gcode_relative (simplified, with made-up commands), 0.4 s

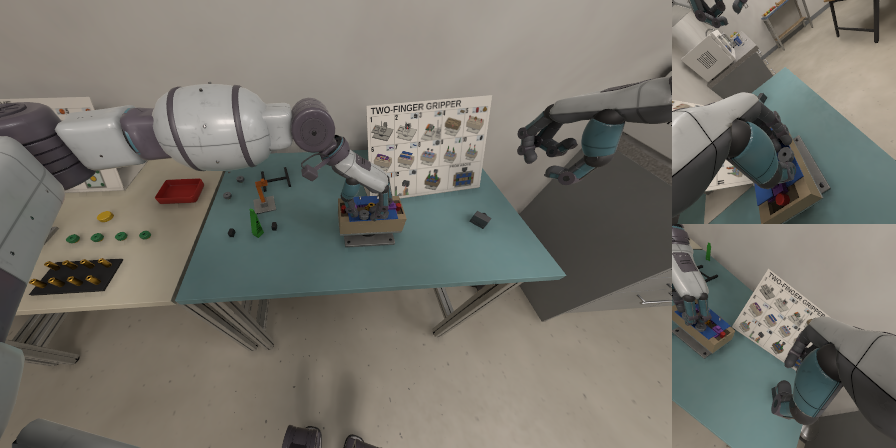R 614 -297 300, 0 0 -100, 90 43 0, 13, tips 24 34 133, 26 82 135, 9 54 93. L 604 14 130, 1 -2 -100, -16 99 -2, 29, tips 21 -33 153, 34 -83 155, 9 -82 154. Base. Head 11 51. Camera 202 14 561, 62 12 -77, 18 -98 0

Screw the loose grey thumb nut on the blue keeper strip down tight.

T1 G91 G1 X0.0 Y0.0 Z0.0 A0.0 B0.0 C0.0 S13.9
T2 G91 G1 X0.1 Y-0.1 Z-0.3 A0.3 B-0.1 C-0.4 S22.2
T2 M100 (thumb) 0.0 -4.0 0.3
T2 M100 (index) 0.0 5.0 0.0
T2 M100 (middle) 0.6 4.5 0.1
